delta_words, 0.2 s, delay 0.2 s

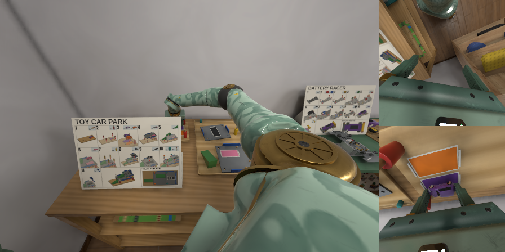R -83 493 637, -1 94 34, -100 2 -8, 62. L -320 280 -24, 1 100 0, -58 1 -81, 110. Base. Head -54 39. Camera 543, 0 62 78, 100 0 0

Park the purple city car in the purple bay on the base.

R right 2 down 9 near 1 tipleft 1 close 10 L right 0 B500500500
